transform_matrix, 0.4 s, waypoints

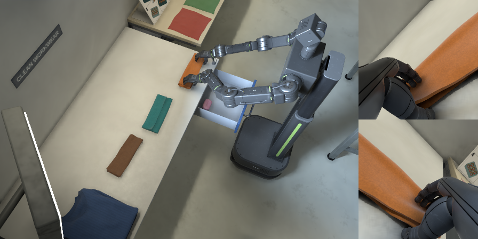R 657 -100 817, 16 0 -99, 99 0 16, 48, tips 13 9 105, 18 69 105, 3 69 105, -10 70 103, -23 72 91. L 655 99 817, 16 1 -99, -99 0 -16, 48, tips 12 -9 105, 18 -70 105, 3 -70 105, -11 -70 102, -23 -72 92. Base. Camera 262 1352 2641, 17 -46 -87, -92 -39 3
right matrix: 0.001 0.987 0.161 0.657 1.000 -0.002 0.003 -0.100 0.003 0.161 -0.987 0.817; gripper: 0.048; thumb: 0.013 0.009 0.105; index: 0.018 0.069 0.105; middle: 0.003 0.069 0.105; ring: -0.010 0.070 0.103; little: -0.023 0.072 0.091
left matrix: 0.003 -0.987 0.162 0.655 -1.000 -0.002 0.006 0.099 -0.005 -0.162 -0.987 0.817; gripper: 0.048; thumb: 0.012 -0.009 0.105; index: 0.018 -0.070 0.105; middle: 0.003 -0.070 0.105; ring: -0.011 -0.070 0.102; little: -0.023 -0.072 0.092
base: 0.000 0.000 0.000

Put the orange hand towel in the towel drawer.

right matrix: 0.001 0.987 0.159 0.657 1.000 -0.002 0.003 -0.100 0.003 0.159 -0.987 0.816; gripper: 0.036; thumb: 0.013 0.015 0.105; index: 0.018 0.064 0.105; middle: 0.003 0.064 0.105; ring: -0.010 0.065 0.102; little: -0.023 0.065 0.091
left matrix: 0.003 -0.987 0.160 0.656 -1.000 -0.002 0.006 0.100 -0.005 -0.160 -0.987 0.815; gripper: 0.038; thumb: 0.012 -0.014 0.105; index: 0.018 -0.065 0.105; middle: 0.004 -0.065 0.105; ring: -0.011 -0.065 0.102; little: -0.023 -0.066 0.092
